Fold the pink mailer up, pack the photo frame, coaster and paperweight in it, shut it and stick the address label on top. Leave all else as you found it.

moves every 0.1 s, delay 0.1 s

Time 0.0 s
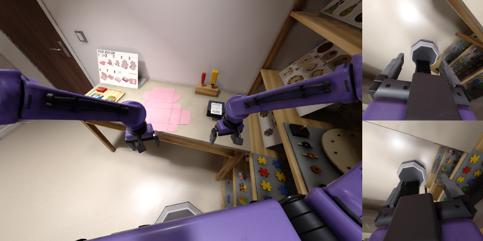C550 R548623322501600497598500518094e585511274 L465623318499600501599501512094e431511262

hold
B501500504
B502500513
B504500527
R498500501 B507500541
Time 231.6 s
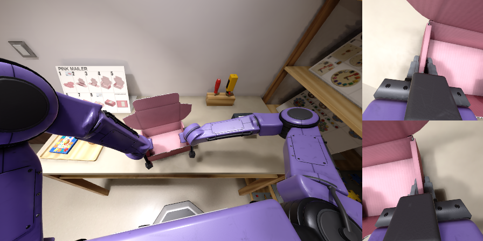C550 R505649343487588546595499530013e594576310 L456646331484586548597504526020e446521276

L497502500499500501490
L497503499
hold
L498503499499500501493
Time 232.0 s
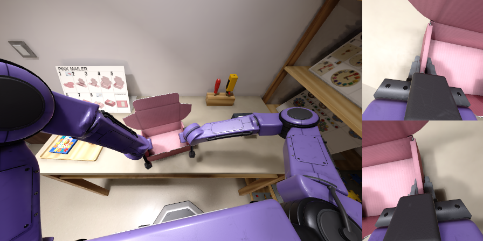C550 R505649343487588546595499530013e594576310 L455646331484586548597503526017e445521276

hold
hold
R500500501 L498503500
hold
hold
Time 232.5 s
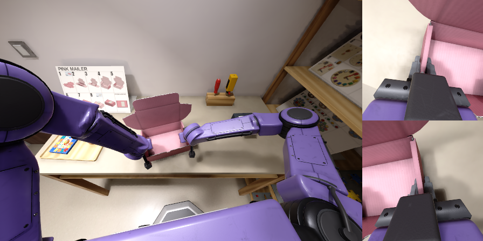C550 R505649343487588546595499530013e594576310 L455646331484586548597503526016e445521276

hold
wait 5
L498502500500500501490
L498501499
hold
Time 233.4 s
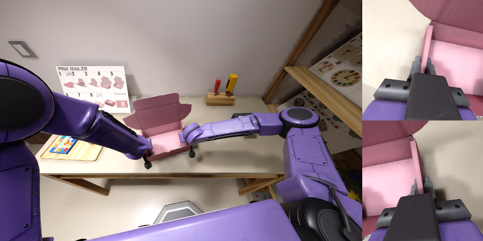C550 R505649343487588546595499530013e594576310 L455646331485586548597503526015e445521276

L499500499
L499500500
hold
hold
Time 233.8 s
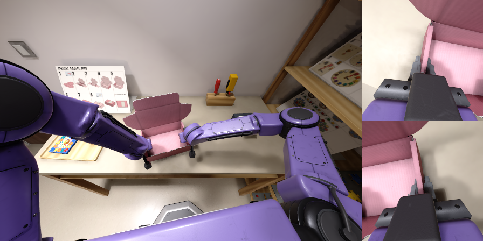C550 R505649343486588546595499530013e594576310 L455646331484586548597503526013e445521275

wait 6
L499500499
hold
hold
hold
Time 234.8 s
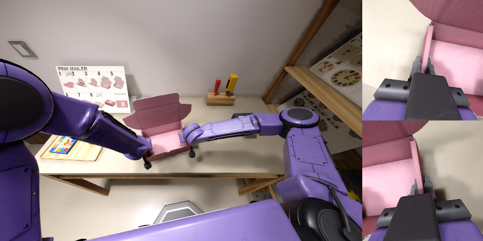C550 R505649343486588546595499530013e594576310 L455646331484586548597504526013e445521275

L500502499500500500506
L500505499
L500508499
L500509499
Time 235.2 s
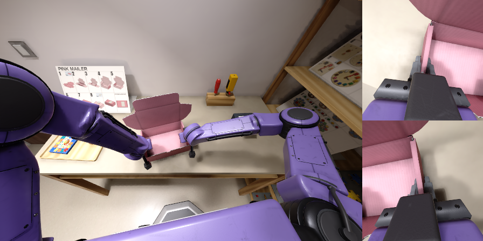C550 R505649343487588546595499530013e594576310 L455646331484586548597504526014e445522276

L500509499500499501506
L499508500
L499508500
L499508500
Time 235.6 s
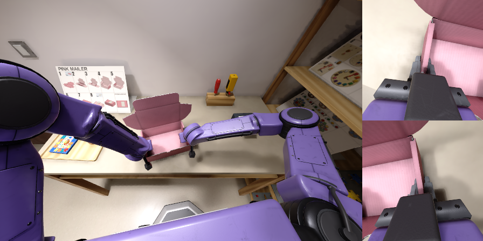C550 R505649343487588546595499530013e594576310 L455648331483586548597504526014e445523277

L499509500
L499509500
L499509500500500500500
hold
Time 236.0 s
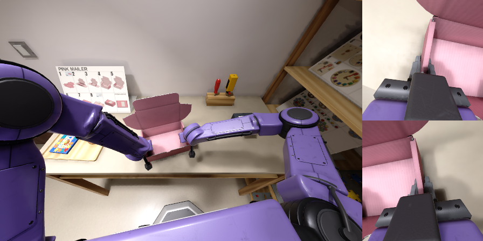C550 R505649343487588546595499530013e594576310 L455649331484587547596504526014e445523278

hold
hold
R500500501501500500515 L499504501501500501490
R500498501501500500523 L499501501
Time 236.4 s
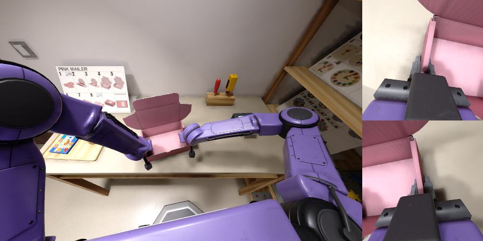C550 R505649343487588546596499530013e594576310 L455649331484587546597504526014e445523278

R500497501 L499499501
R499494500 L499498501
R500485495
R502475489
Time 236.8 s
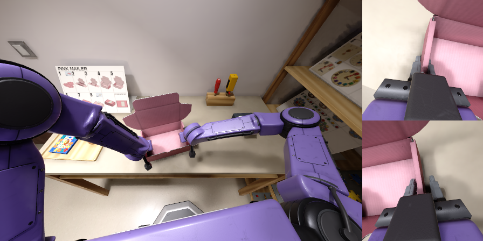C550 R505647342487587547596499530036e595575309 L455648330484587547597504526013e445523277

R503468484499500500500 L500499500
R503466483496500500503e510484494 L500499500
R503465483493499500500 Le500500500
R503466484489499501495
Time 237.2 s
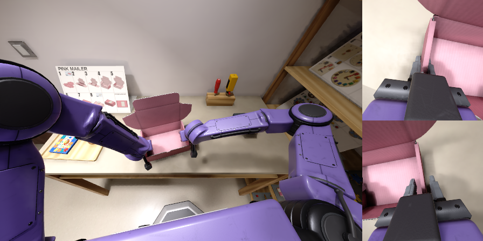C550 R506635337486588545595500530039e598568307 L455647331484587547597504526013e446522276

R502467487487500501500e507483494 L498499501501501500500
R500472490487500501500 L495501502501504500500
R498479493490499501500 L486500506500506500500
R497485494493498501500 L478500509500507500500
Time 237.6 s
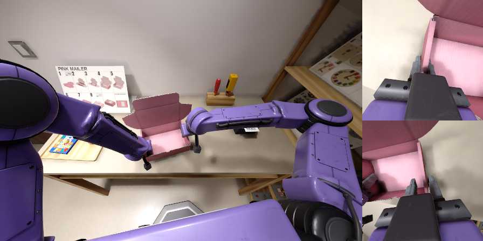C550 R507624332485594531595506530033e600563305 L454648331485586548597504523013e442523277

R497491495495497500500 L469499512500507500500
R497493496496497500500 L466499513500507500500
R497494496496497500500 L464499513500507500500
R498494497497498500500 L465500512501507500500
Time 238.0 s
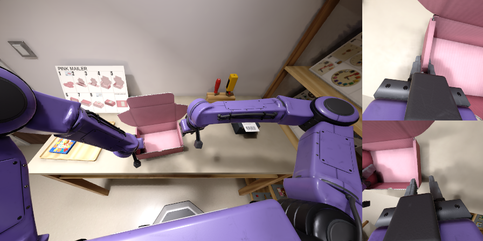C550 R506620331483595524594508533033e600561305 L443648335490587549599504514013e431523277

R498495497497498500500 L468500511501507500500
R497496497497498500500 L471500510501506500500
R497496497497497501500 L473500509500506500500
R497496498497497501500 L474500508500506500500
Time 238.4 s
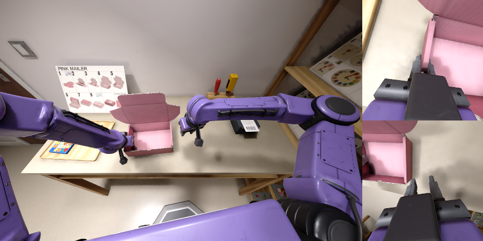C550 R505618329482596520593510535033e600561305 L432648339494586550600504505013e419525276

R498497498497498500500 L476500507500507500500
R498499497497498500500 L478500507500506501500
R497500497497498500500 L478500508500506500500
R497500497497498500500 L478500509501505500500
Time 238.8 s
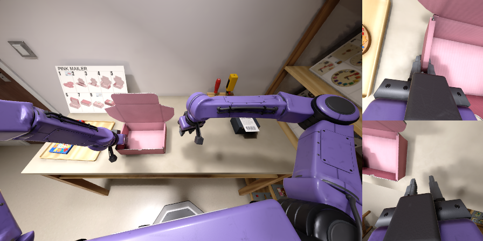C550 R504617328481597516592512538033e599560305 L423648341498587550600504496013e412527274

R498499498497498500500 L479500509501505500500
R498499498 L482500507501504501500
R499499499499499501500 L489500504500503501500
L495500502
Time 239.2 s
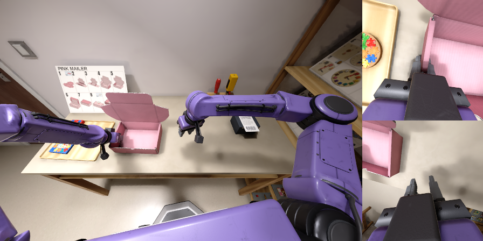C550 R504617328481597513591513540033e599560306 L416648344502586550599504490013e406530273

hold
hold
hold
R499500500499501500500 L499498501501500500515
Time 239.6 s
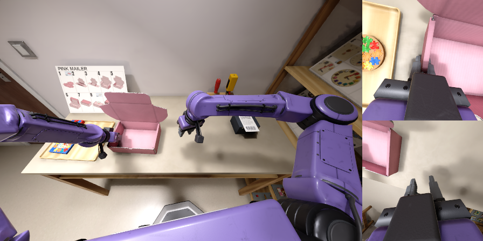C550 R504617328480597512591514540033e599561306 L415648344502587550599504489013e406530273

R499500500498502500500 L499496502501500500523
R497500500498505501500 L499492500
R495500499497507501500e495501503 L499486497
R489500498496509502500 L499477492
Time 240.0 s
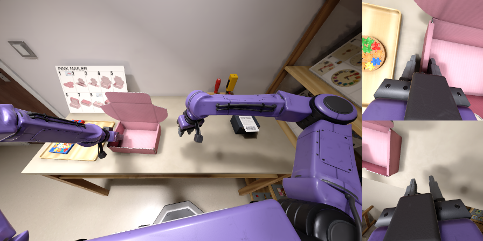C550 R503617328480597511592515536033e598560306 L415646344502586551599504489036e406528271

R484500497496510502500 L500469487
R478499496496510502500 L499464486496500498500
R474498495496510502500 L498463485491501496496
R469498494495511503500e474496511 L497464487486501494500
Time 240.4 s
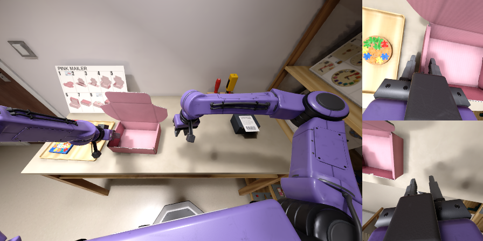C550 R496617327479597508595519523033e591558310 L415635340503587549599503489035e412518264

R465498494495511503500 L499466487484501493500
R458498493495511503500e463497512 L503470487483503491500
R452498492496510503500 L507474486483505490496
R446497491496510503500e452495510 L509478486483507489500e505498501
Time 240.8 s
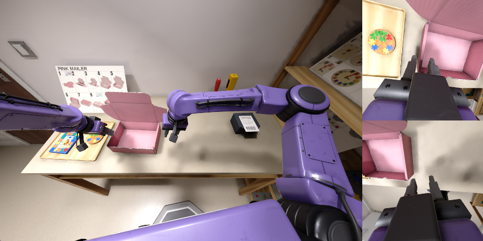C550 R482616325477597505597523508033e578557314 L414622335513594531599491487028e419513260

R444495491496510503500 L510481486484507489500
R443496491496510503500e447497504 L512484486485507490500
R443498491497509503500 L514487486486507490497
R445499489497508502500e448501498 L516491486487507491500
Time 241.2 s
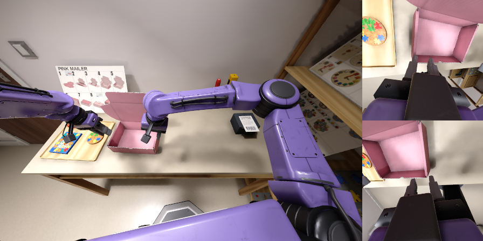C550 R462615322475597503597525494033e559555316 L419615330526596511595476482025e420513261

R450498490498507502500 L515494487488506492500
R467498493498505502500 L510497492492504494500
R485499497 L505499496
hold
